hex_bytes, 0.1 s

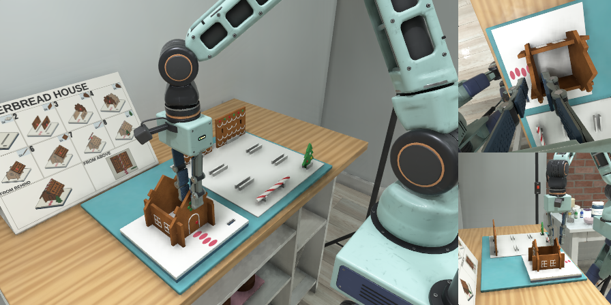R -89 446 579, 0 100 -1, -73 0 68, 28. Base. Camera 579, -1 51 86, 100 2 0

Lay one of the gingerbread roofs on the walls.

8057FB7BA800800800CC0800800800
